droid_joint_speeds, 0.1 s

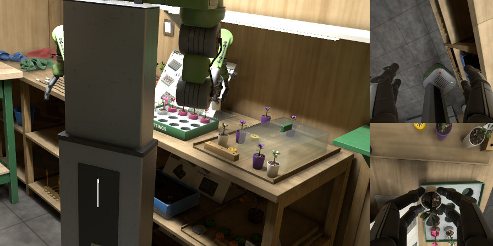R joints -5 -4 82 39 111 158 -43, 531 -160 986, 0 -1 -100, -93 36 -1, 22, tips 19 -19 145, 18 19 146, -18 18 146, -18 -19 146. L joints 46 -32 90 58 112 157 -164, 332 460 948, 0 0 -100, 64 -77 0, 126, tips 18 74 147, 18 -74 147, -18 -74 147, -18 74 147. Torso joints 713. Base. Camera -1144 -560 1473, 90 29 -33, 33 -94 8

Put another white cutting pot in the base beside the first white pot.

[-0.44, 0.19, -0.20, 0.03, -0.07, 0.08, 0.37, 0.94, 0.000, 0.000, 0.000, 0.000, 0.000, 0.000, 0.000, 0.000, 0.000, 0.000, 0.000, 0.000, 0.00, 0.00, 0.00, 0.00, 0.00, 0.00, 0.00, 0.00, 0.000, 0.000, 0.000, 0.000, 0.000, 0.000, 0.000, 0.000, 0.000, 0.000, 0.000, 0.000, 0.000, 0.000, 0.000, 0.00]
